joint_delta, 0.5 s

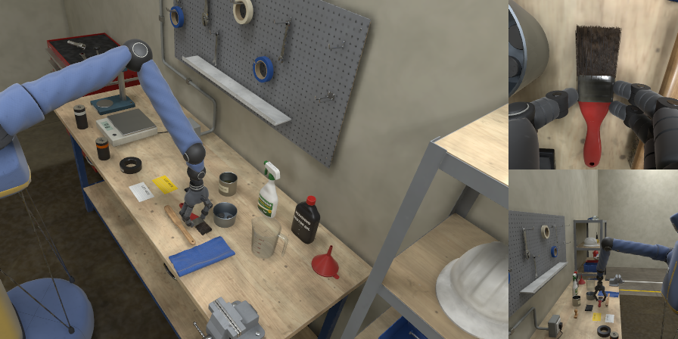R joints 104 -11 139 101 40 6 3, 716 -451 22, 0 -4 -100, -100 0 0, 43, tips 0 -32 176, 15 35 178, -15 33 177. Torso joints 875. Camera 32 -1517 1298, 54 58 -61, 78 -62 10

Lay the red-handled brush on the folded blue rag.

R536490491531508509487485t500519494i500479495m500486498 T502
